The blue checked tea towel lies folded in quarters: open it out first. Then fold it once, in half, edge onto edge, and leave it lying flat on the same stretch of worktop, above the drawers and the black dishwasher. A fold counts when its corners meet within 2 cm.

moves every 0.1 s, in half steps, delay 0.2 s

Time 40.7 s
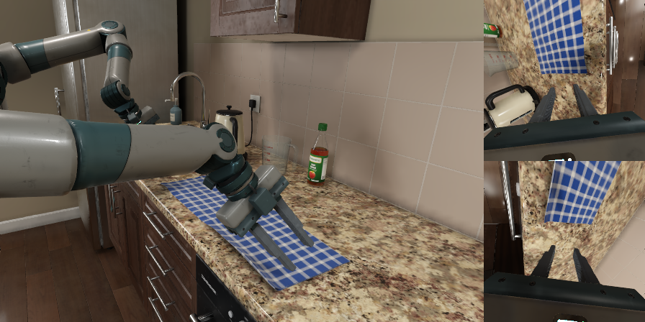C519 R536589378559580502566450556050e435526317 L437589523541586530429551451050e373490568

R521458518 L523456513486502514500e483482505
L509478505493500508500
R499490502497500501500
hold
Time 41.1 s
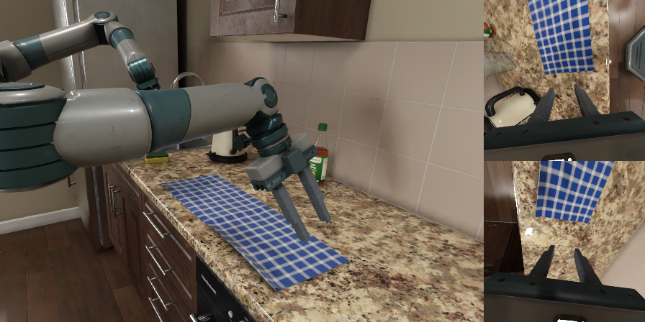C519 R541581382549587494573463558050e445525327 L442581526531593521424538448050e369484570

hold
hold
hold
hold
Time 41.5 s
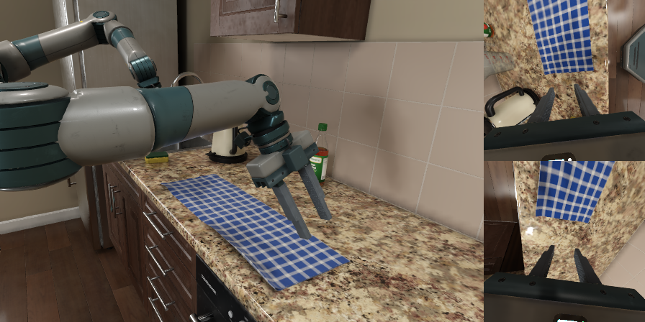C519 R541580382549587494573463558050e445525328 L442580526531593521423537447050e369484569

hold
hold
hold
R497498501
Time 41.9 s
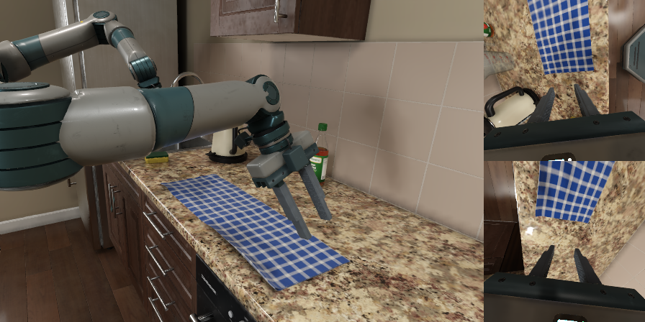C519 R541580382549587494573463558050e445525328 L442581526531593521424537447050e369484570

hold
hold
hold
hold
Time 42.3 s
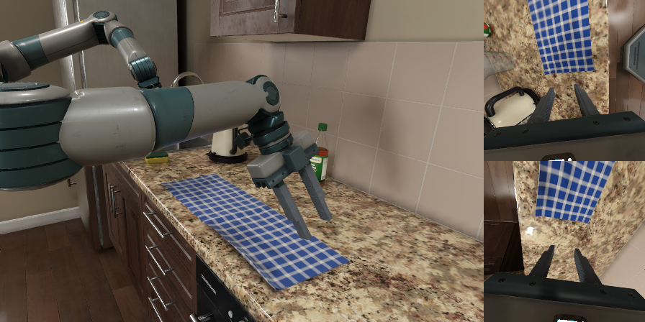C519 R541581382549587494573463558050e445525328 L442581526531593521424537447050e369484569

done
